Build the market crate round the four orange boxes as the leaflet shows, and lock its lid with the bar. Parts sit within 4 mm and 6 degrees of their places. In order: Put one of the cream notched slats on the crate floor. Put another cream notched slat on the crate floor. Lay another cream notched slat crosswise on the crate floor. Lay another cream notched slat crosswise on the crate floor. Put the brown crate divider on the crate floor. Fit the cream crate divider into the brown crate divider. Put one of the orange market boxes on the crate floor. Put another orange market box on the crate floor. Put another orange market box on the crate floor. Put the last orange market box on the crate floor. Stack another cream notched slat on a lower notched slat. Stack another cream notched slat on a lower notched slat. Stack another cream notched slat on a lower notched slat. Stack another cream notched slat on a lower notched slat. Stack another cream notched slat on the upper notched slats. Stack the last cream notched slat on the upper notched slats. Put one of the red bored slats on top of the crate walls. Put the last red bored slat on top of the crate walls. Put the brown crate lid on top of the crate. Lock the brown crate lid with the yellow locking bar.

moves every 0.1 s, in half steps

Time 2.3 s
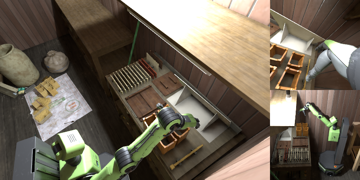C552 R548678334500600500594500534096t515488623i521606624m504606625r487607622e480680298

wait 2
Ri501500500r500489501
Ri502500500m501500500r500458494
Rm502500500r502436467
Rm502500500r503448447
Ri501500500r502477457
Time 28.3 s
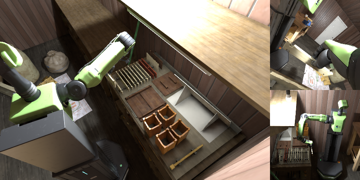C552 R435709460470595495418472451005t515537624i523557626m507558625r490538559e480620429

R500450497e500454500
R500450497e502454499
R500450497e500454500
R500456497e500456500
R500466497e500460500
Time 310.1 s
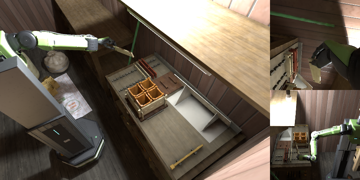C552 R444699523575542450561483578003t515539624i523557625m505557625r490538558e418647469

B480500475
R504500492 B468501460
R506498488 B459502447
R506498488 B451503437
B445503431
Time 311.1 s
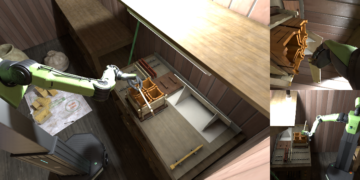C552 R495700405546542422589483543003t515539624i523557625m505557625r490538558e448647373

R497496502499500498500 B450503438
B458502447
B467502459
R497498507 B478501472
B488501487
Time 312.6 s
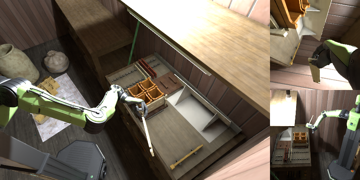C552 R499699361533542416594483529003t515539624i523557625m505557625r490538558e447647331

R499472498e500472500
R500464500e500462500
R500468500e500468500
R499482498e500482500
R499494498
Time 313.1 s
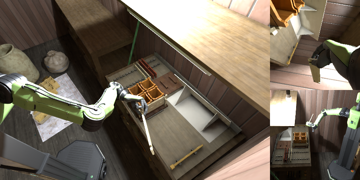C552 R499692361533542416594483529003t515539624i523557625m505557625r490538558e447640330

hold
hold
hold
R493500515500492503500
R487502529502482506500
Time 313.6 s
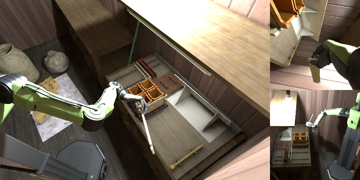C552 R498693363536543417593485532003t515539624i523557625m505557625r490538558e447640330

R482504543503474510500
R479506550502470513500
R476508555502466513500
R474508556502464513500
R474508556501464514500
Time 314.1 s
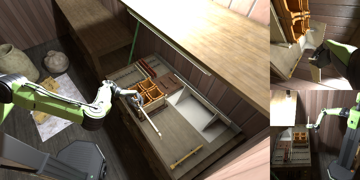C552 R493695377553550431581494558003t515539624i523557625m505557625r490538558e448637330

R477506556499464513500
R476506555499464513500
R473508554498464514500
R473508554497464512500
R474506553498464511500
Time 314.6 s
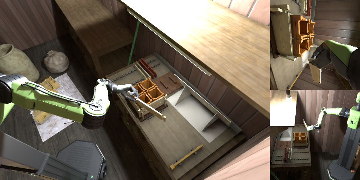C552 R487697391566556449559504581003t515539624i523557625m505557625r490538558e450635330

R475504550497464510500
R474506549497462510500
R474506549496462508500
R475506548496462508500
R475504548495462506500
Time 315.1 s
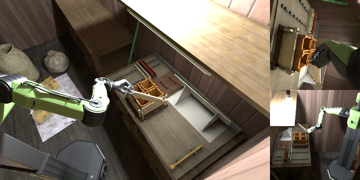C552 R481698405575560471529510595003t515539624i523557625m505557625r490538558e451631331

R476504545494462505500
R476504545495462504500
R476504542496462505500
R478504541495462504500
R478506541497462502500
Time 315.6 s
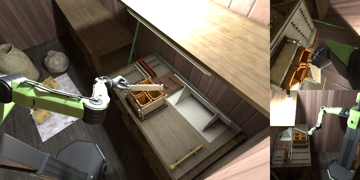C552 R475700417579561495495515599003t515539624i523557625m505557625r490538558e452629332

R478508538497462502500
R479506535498462501500
R479508532497462500500
R478512531500460500500
R480518527503460500500
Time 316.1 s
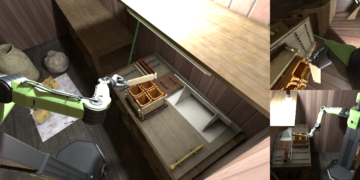C552 R470702426576562521461517591003t515539624i523557625m505557625r490538558e452629332

R482526520507464503500
R487538509510470507500
R492548499511478512500
R497552490513488511500
R499548488511494509500
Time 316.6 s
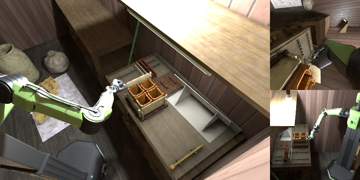C552 R467714428565564541443505582003t515539624i523557625m505557625r490538558e447640327

R499530491
R498512497
hold
hold
R501500502500500500500
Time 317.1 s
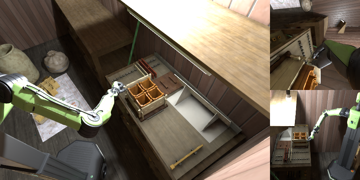C552 R467716427564564543442503582003t515539624i523557625m505557625r490538558e444645326

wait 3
R498500501
hold
hold
R497500502503500500500
R495502506
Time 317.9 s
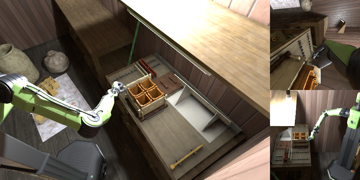C552 R467716427564564543442502582003t515539624i523557625m505557625r490538558e443645325

R495502506503502500500
R497502502
R499502498500500500500
R504504495
R506504491497500500500
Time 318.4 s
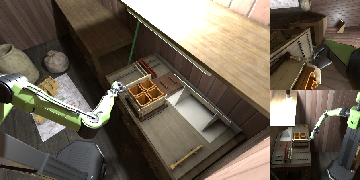C552 R467717427564564543443501582003t515539624i523557625m505557625r490538558e443647325

R506504491496500498500
R503508493499500498500
R500514497503500500500
R500516500507500503500
R500516500
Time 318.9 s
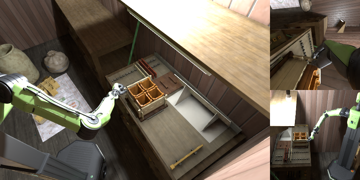C552 R467720426563564544443501582003t515539624i523557625m505557625r490538558e441649325

R500516500506500501500
R500516500506500501500
R499512498504500502500
R499508498
R500508500503500500500
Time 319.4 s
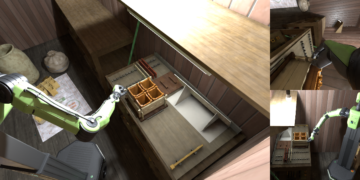C552 R467723425562563546443497582003t515539624i523557625m505557625r490538558e438653324

R501510502504500502500
R500506503
hold
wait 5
R500500500t502515495i499493498m500493497
Rt500501500i500499500m500499500
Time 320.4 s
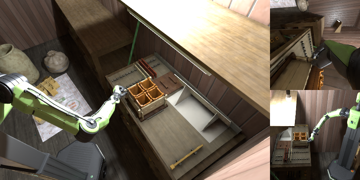C552 R467724425562563547443495582003t515539624i524557625m505557625r490538558e437655324

R499498498t500498500i500501500m500501500
R497496500498500501500t500498500i500503500m500503500
R490488497495500504500t500498499i500503499m500503499
R485478493491500509500
R480468490485504511500t500498500i500501500r500500501
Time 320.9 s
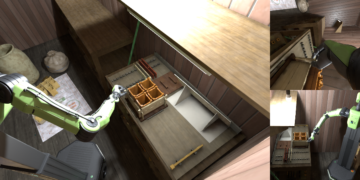C552 R466722424560566545443496582010t515535624i524561625m505560625r490538558e440650324

R479464488482510513500t500498500m501501500r500501504
R486464491482520513500t500498501r500501505
R500466493484530512500r500501505
R511468495488536511500m501500500r500501504
R517470493493538507500t500499500
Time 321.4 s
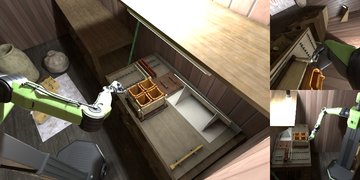C552 R464714421559577523461502592013t515533624i524561625m506561625r490539564e449633328

R521472492497540507500
R525474490499540506500
R529478489502540503500
R531480488504540502500
R534482485506540501500
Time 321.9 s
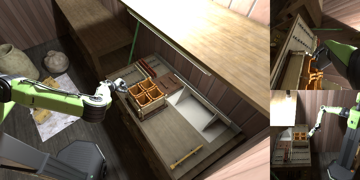C552 R471708418560580502495501600014t515532624i524561625m506561625r490540566e453625333

R540484483507538500500
R543490481508538501500
R547492476511538502500
R548496475513538501500e503490508
R550498474514538499500e501498502
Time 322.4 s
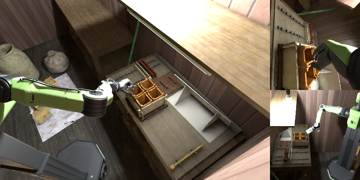C552 R482705412557581490529492595014t515532624i524561625m506561625r490540566e454621336

R553498471514536499500e499502498
R554498468514536499500e499502496
R553500467517536500500
R553500467517536500500
R551500468517532500500
